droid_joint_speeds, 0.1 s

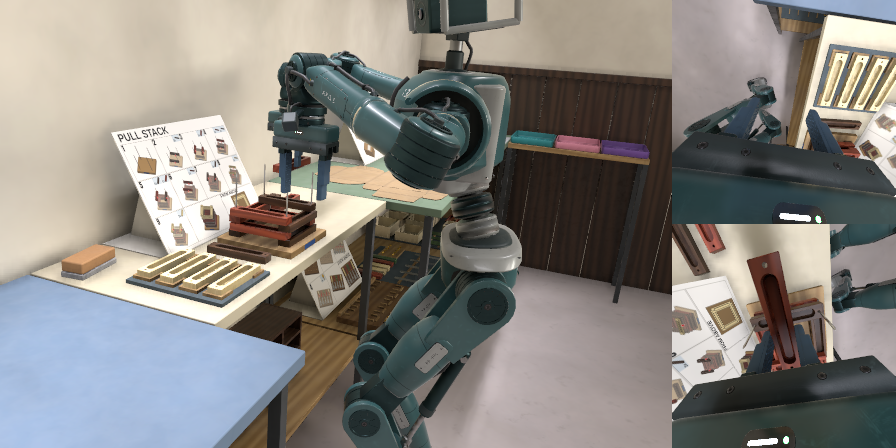R joints 104 31 -96 110 -78 88 3, 401 -84 187, 0 0 -100, -96 27 0, 30. L joints 91 86 -69 134 106 -106 -62, 290 330 225, 0 0 -100, 93 -37 0, 66. Torso joints 364. Base. Camera 108 1356 493, 11 -95 -30, -99 -13 6

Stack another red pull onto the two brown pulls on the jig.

[0.11, -0.56, 0.09, -0.24, 0.12, 0.02, 0.28, 0.82, 0.01, 0.00, 0.01, 0.00, 0.01, -0.01, 0.00, 0.40, -0.003, 0.000, 0.000, 0.00]
